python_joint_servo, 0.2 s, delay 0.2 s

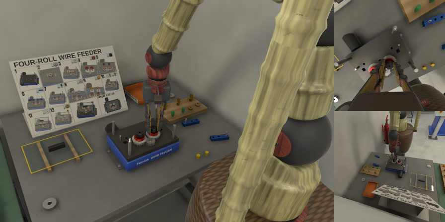R joints -9 10 40 102 1 27 28, 496 76 115, 0 0 -100, -34 -94 0, 25. Torso joints 281. Base. Camera -198 441 726, 71 -42 -57, -46 -88 8
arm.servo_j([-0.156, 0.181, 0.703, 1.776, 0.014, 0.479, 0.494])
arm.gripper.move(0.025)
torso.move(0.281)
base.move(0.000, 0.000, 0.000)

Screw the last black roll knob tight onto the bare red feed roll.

arm.servo_j([-0.155, 0.182, 0.701, 1.777, 0.013, 0.476, 1.338])
arm.gripper.move(0.015)
